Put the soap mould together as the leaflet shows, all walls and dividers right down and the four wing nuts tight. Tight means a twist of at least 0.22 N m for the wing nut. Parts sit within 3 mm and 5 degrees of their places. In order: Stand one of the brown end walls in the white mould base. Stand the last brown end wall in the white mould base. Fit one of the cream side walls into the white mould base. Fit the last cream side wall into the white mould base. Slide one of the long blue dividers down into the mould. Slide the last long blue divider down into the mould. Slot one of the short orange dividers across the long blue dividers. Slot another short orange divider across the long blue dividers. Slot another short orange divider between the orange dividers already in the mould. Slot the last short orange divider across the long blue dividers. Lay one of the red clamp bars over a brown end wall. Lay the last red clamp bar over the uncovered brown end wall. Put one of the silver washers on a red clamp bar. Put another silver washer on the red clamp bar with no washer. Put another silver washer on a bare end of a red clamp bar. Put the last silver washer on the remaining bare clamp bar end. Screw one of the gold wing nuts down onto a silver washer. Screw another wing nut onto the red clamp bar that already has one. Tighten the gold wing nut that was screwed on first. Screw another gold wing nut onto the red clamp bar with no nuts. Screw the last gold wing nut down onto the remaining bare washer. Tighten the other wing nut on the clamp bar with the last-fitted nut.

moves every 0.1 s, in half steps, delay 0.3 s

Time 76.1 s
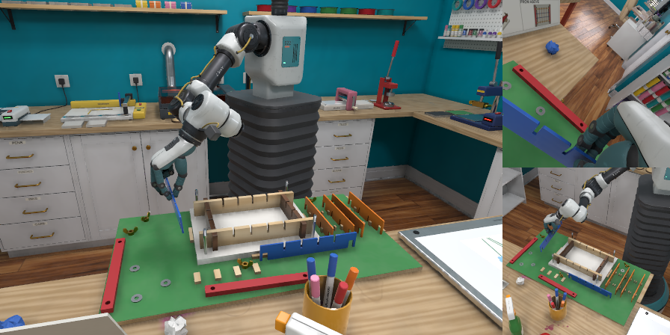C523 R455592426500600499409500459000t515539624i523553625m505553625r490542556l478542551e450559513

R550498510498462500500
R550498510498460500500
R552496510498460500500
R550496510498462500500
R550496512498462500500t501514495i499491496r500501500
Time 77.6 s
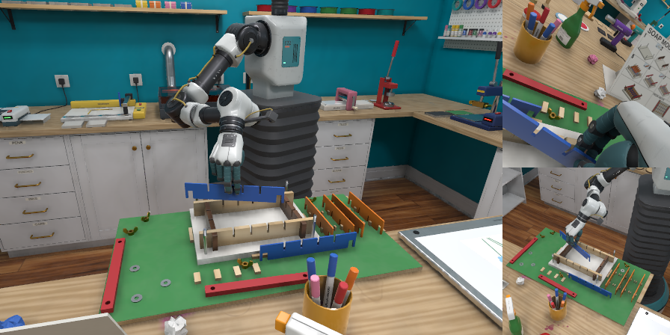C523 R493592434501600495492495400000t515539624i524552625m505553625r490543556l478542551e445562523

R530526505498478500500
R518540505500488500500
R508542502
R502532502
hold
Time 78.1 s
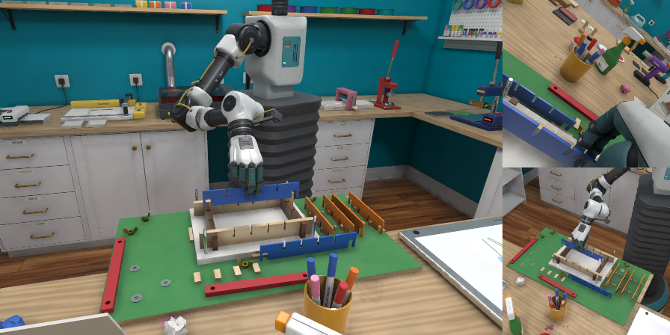C523 R504594435502600493523493403000t515539624i524552625m505553625r490543556l478542551e449567525

hold
hold
hold
hold
R502502498498500500500
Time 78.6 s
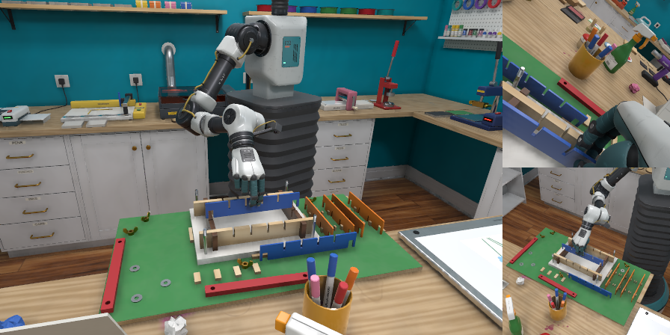C523 R504601436503600494524493403000t515539624i524552625m505553625r490543556l478542551e452571528

R502508496498502500500
R502510498498502500500
R502510500
R502516502
R502522502
R502520500
R502516500
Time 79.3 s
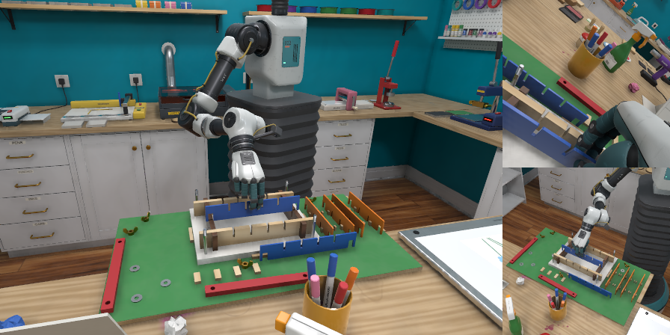C523 R505604435503600492524492403000t515539624i524552625m505553625r490543556l478542551e455573529

R502508502
R502502504
R500500506
R500502506i497491496
R500500504
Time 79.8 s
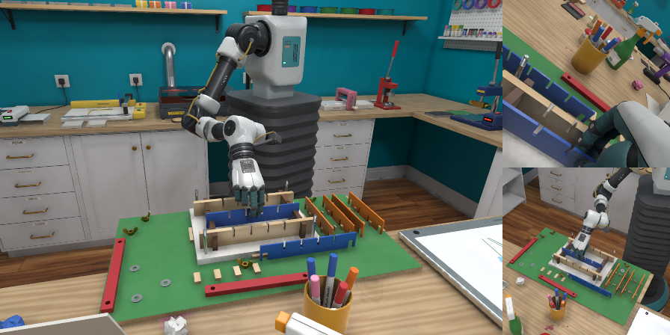C523 R505609435503600492524492403000t515539624i524552625m505553625r490543556l478542551e456574531

R502498504
R502500502
R502504500
hold
hold
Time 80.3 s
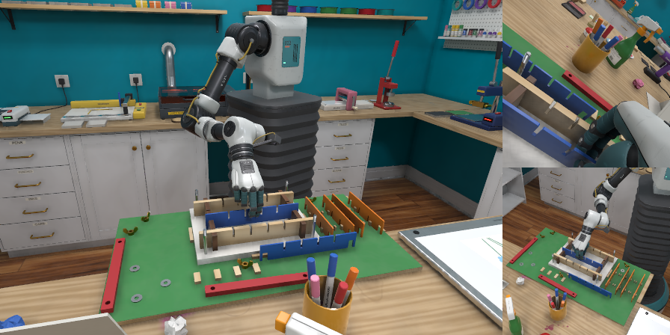C523 R504610436503600492523492403000t515539624i522552625m505553625r490543556l478542551e456574532

hold
R502504500
R504512500502500502500
R504516500
R504514502
R502508502
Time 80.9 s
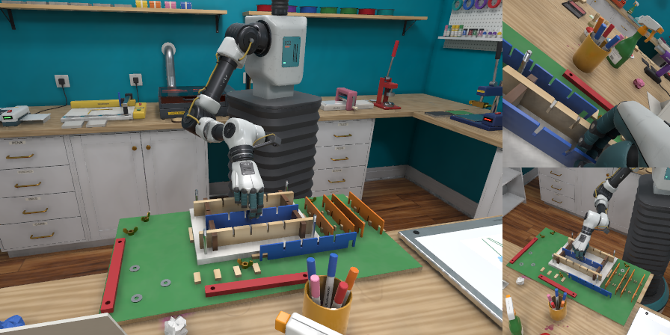C523 R504612436503600493523492403000t514539624i522552625m505553625r490543556l478542551e457575532

hold
hold
Rt501508497i500496498m500497498
Rt499500500i500499500m500499500
Rt500498500i500502500m500502500
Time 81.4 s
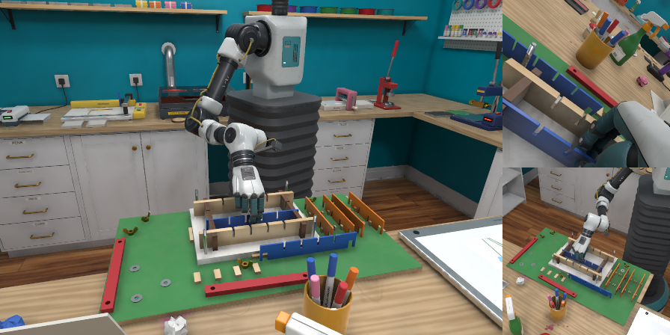C523 R505614436502600493524493403000t514539624i522552625m505553625r490543556l478542551e459576533

Rt500496500i500504500m500504500
Rt500494500i500508500m500508500r500499502l500499501
R502498500500498500500t501494500i500508500r500497503l501497503
Rt501497500i501505500m501505500r500498506l501498505
Rm501502500r500499504l500499504
Rr500500503l500500503
Rr500500502l500501503
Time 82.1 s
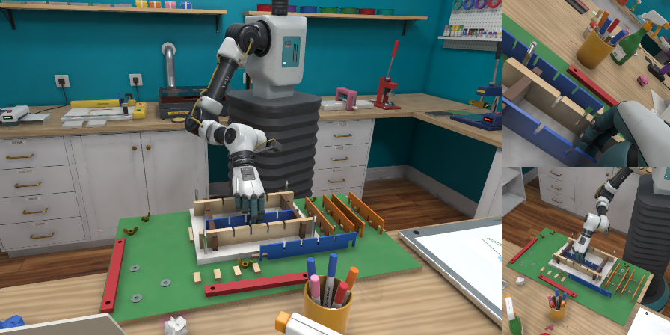C523 R505615436502600493524493403013t514532624i523560625m505560625r490542558l478540552e459576533

R502482502t500500501i500500501r500500502
R502456502r500500502l500500502
R510432494r500500502
R529416483502500502500r500500502l500500501
R553430468504500502500r500500502l501500501
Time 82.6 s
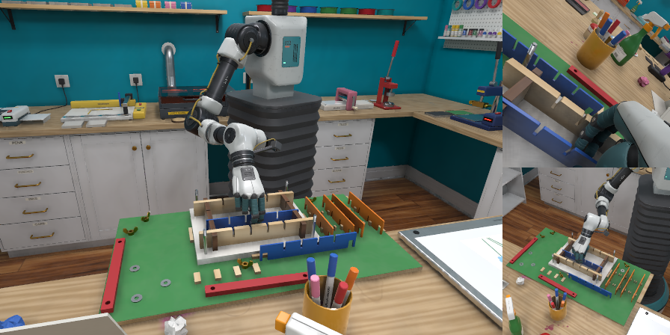C523 R505613436502600493524493403015t515531624i524562625m506562625r490540563l478540558e458576532

R580460453506500502500
R596486444506500502500
R600496440506500502500
R596508444504500502500
R586528451504500502500
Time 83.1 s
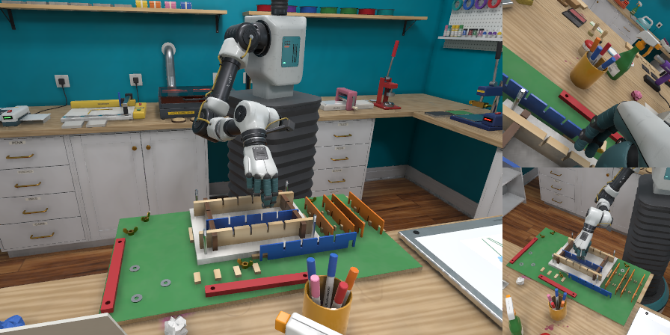C523 R514598429501600496524495403015t515531625i524562626m506562625r490540566l479540559e472576522

R563546465
R533554483500500500500
R510546496
R498522502
hold
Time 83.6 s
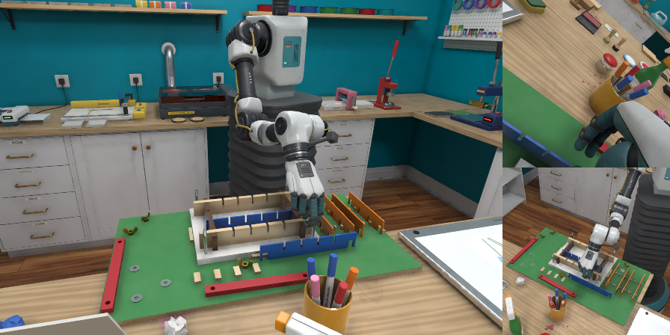C523 R538603415500600501525501403015t515531625i524562626m506562625r490540566l479539559e504573512

hold
R502496502
hold
hold
hold
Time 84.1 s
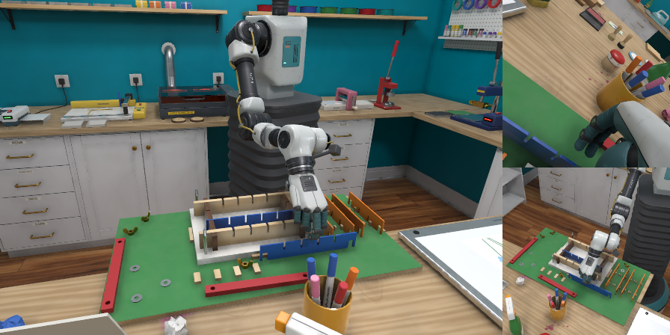C523 R539610415500600501525501403015t515531625i524562626m506562625r490540566l479539559e505573512

hold
hold
R498496504
hold
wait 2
R502514504
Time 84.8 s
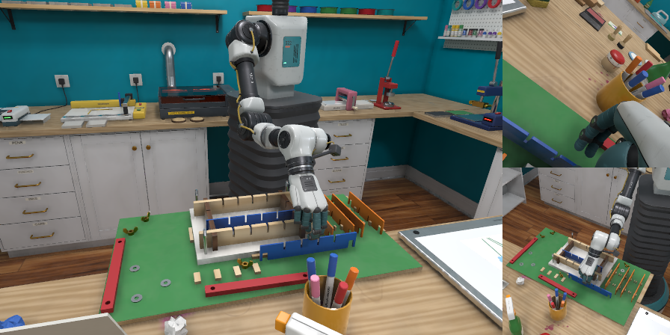C523 R539610415500600501525501403015t515531625i524562626m506562625r490540566l479539559e505573512

R502530504
R502538506
R502532504
R500518504
R500504502
hold
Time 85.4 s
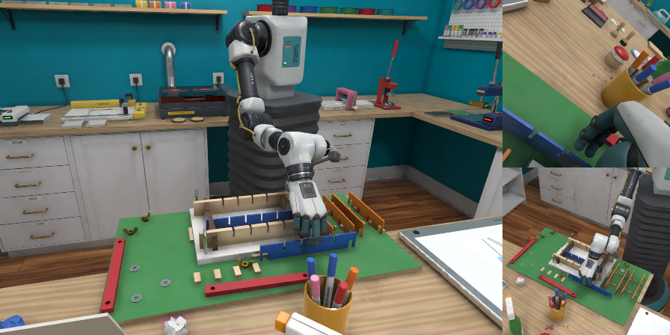C523 R539615415500600501525501403015t515531625i524562626m506562625r490540566l479539559e505574513

hold
Rt500506500i500494500m500496501
hold
Rt500506499i500493499m500495500
Rt500506499i500493499m500494499
Rt500505500m500494500
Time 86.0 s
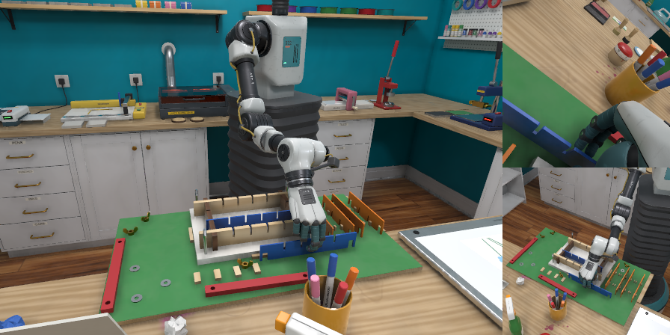C523 R539618415500600501525501403014t515532625i524561626m506561625r490540566l479539559e506574514

Rt500499500i500499500m500495500
Rt500503499i499498499m500499499
Rt501510496i498495498m500498497r500500498l500500499
Rt502518493i498492497m499496496r500500497l500500497
Rt502518493i498491497m499493497
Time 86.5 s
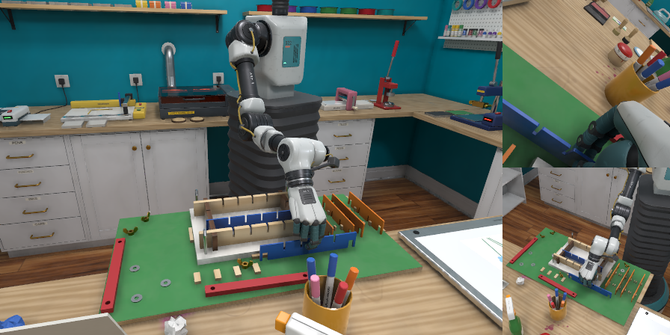C523 R539618415500600501525501403001t515537625i524554626m506554626r490540566l479539559e506574514

Rm499493497r500500497
R500492502i498491496r500500497l501500498
R500472502l501501498
R500446502r500500497l501501498
R502420502l500500498
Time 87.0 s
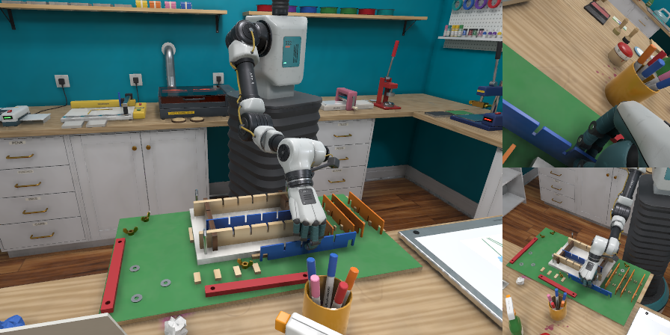C523 R539618415500600501525501403000t515540624i524553626m506554625r490540563l479540557e506574514

R500404506r499500497l500500498
R489400514
R473412527r500501498l500501498
R450444546498500500500
R431476561496500498500
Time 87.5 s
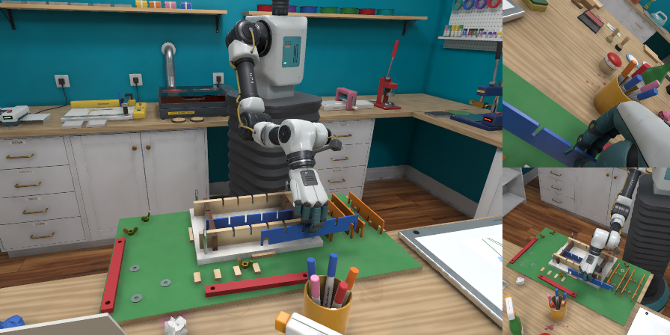C523 R539604415500600500525500403000t515539624i524553625m506554625r490540559l479540553e505573512

R421494571r499501499l500501499
R419496573498500498500
R421498571496500500500
R423498569496498500500r500502499
R431502563
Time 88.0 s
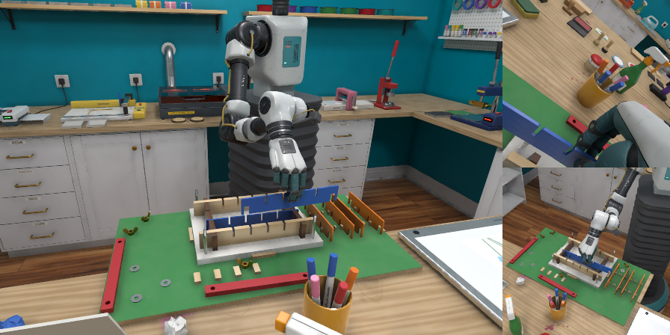C523 R525591427501600498525498403000t515539624i524553625m506554625r490541557l479541551e486577517

R440504556498500498500
R456514544
R477528529500498500500
R491538514
R500540504
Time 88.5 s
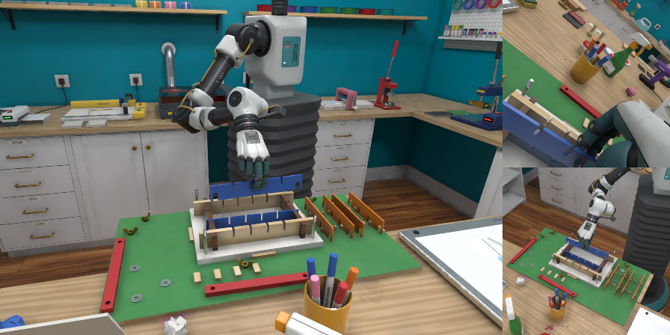C523 R504592445501600494525494403000t515539624i524553625m506554625r490543556l478542551e440561529

R502530500
hold
R502500500
hold
hold
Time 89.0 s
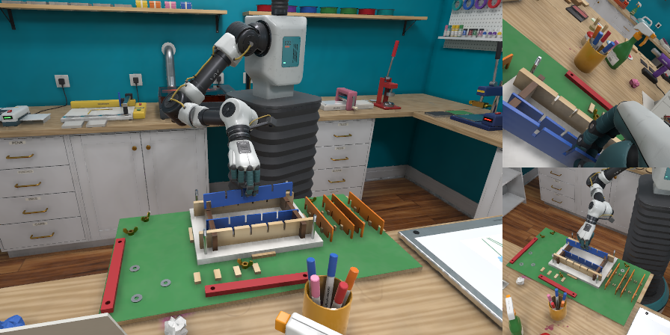C523 R502601447502600494525494403000t515539624i524553625m506554625r490543556l478542551e440564533

hold
Rt501515494m500493496
hold
R504498500
R506500498
hold
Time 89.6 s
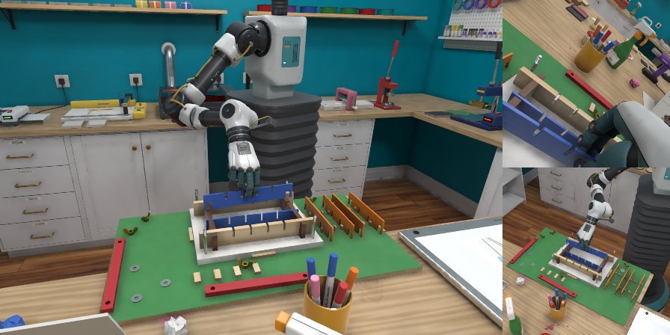C523 R502601447502600494525494403000t515539624i524553625m506554625r490543556l478542551e440564533

hold
R502496500
hold
R502498500500504500500
R500500500498510500500
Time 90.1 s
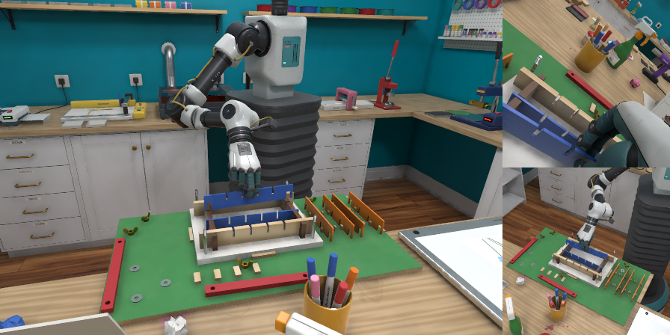C523 R502602447502600494525494403000t515539624i524553625m506554625r490543556l478542551e442565534

R500502500498512500500
R502504500
R504506500
R502508500
R502514500
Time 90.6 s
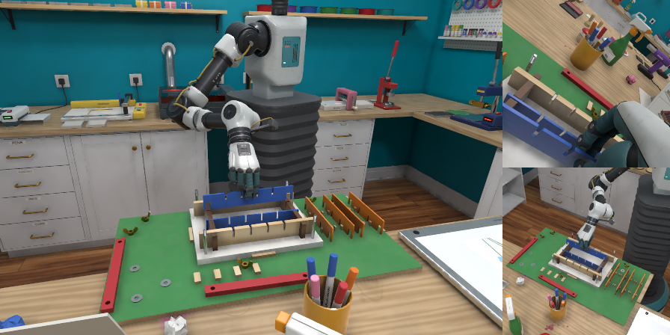C523 R501602447501600493520493402000t515539624i524553625m506554625r490543556l478542551e444567535

R502520502
R502522502
R502518502
R502512502
hold
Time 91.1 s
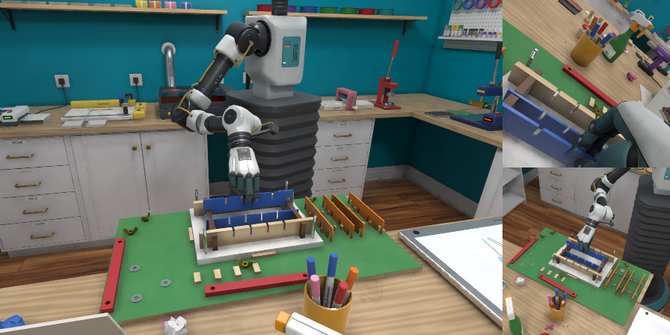C523 R502606447501600493519493402000t515539624i524553625m506554625r490543556l478542551e446570537

R502500504
hold
R502500504
R502500504
R502502504
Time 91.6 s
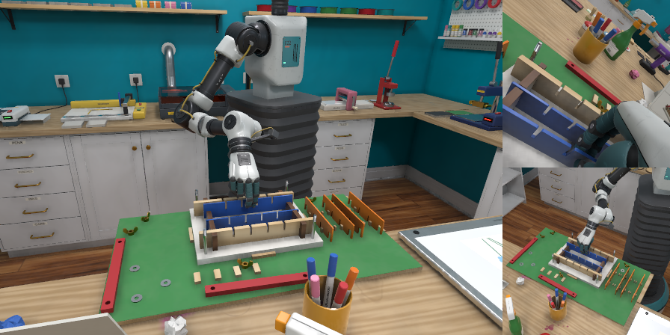C523 R502609447501600493519493402000t515539624i524553625m506554625r490543556l478542551e448572539

R502504500
R502504500
hold
hold
R502506500
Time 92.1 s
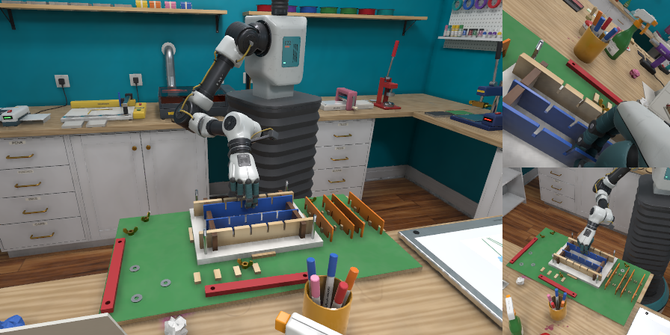C523 R501610448501600493519493402000t515539624i524553625m506554625r490543556l478542551e448572540

R502514500
R502516500
R502512500498500500500
R502506500
hold
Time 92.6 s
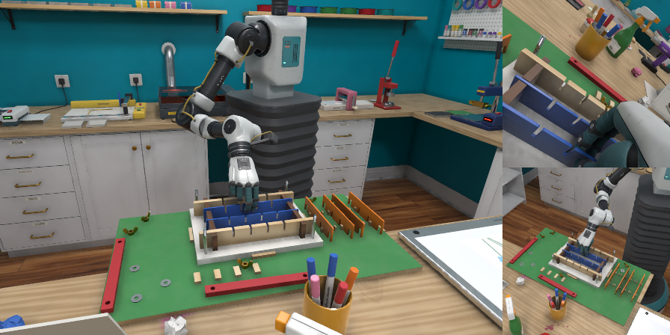C523 R501613448501600493519493402000t515539624i524553625m506554625r490543556l478542551e449574540

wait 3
R502500500
Rt502515495
hold
hold
Rt501508497i499496498m500496498
Rt500500499i500499500m500499500
Rt500498500i500502500m500502500
Rt500496500i500504500m500504500
Rt500493500i501510500m500508500r500499502l500499501
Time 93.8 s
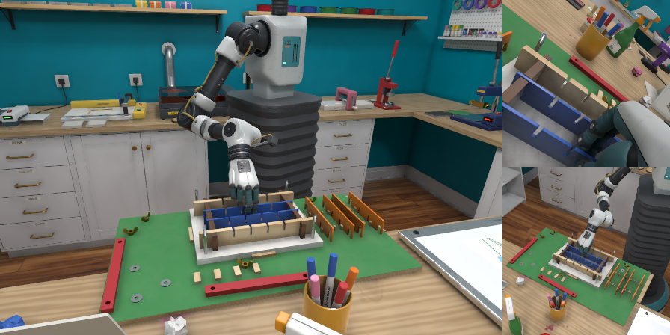C523 R501614447501600492519492402000t515539624i524553625m507554625r490543556l478542551e450574541

Rt500492500i500510500m500508500r500496503l501497503
Rt500495500i500506500r500499505l500499504
Rr500499504l500499503
Rr500500507l500501504
Rr500499505l501499504
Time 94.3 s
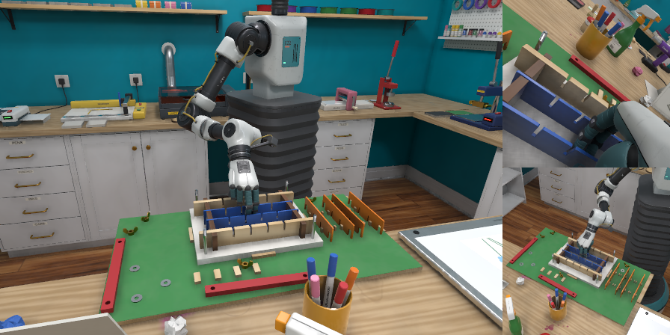C523 R501615447501600493519492402014t515532624i525561625m507561625r490542557l478541552e450575541

R502482500m500500501r500499504l501499504
R502456500
R510432502500496500500r500500501
R524416505500488500500
R542428506502478502500
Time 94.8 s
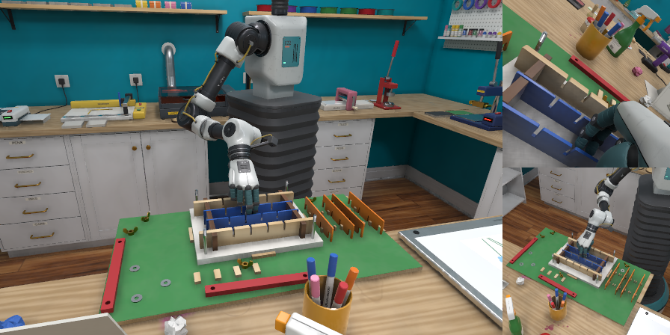C523 R501614447502600492519492402019t515530624i524563625m506564625r490540565l479539558e450574541

R560460506502468502500
R572486509502462502500
R574498509502462502500
R572498509502462502500
R572498509500462500500
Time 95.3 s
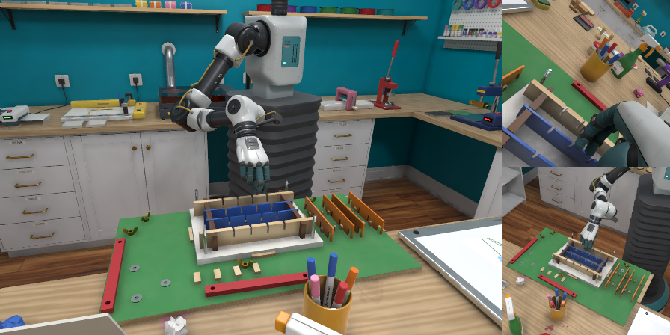C523 R509598448502600493534493406019t515530624i524563625m506564626r490540566l479539559e448570533

R572498509500462500500
R570498509502462502500
R570496509502462502500
R572498509502462502500
R572498509500462500500
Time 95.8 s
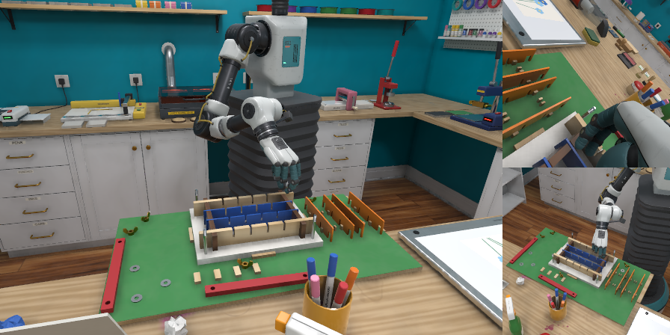C523 R528598451503600495564494423019t515530624i524563625m506564626r490540566l479539559e468580532

R572496509500460500500
R568496511502462502500
R570496511502462502500
R572498511502462502500
R570498509500462500500
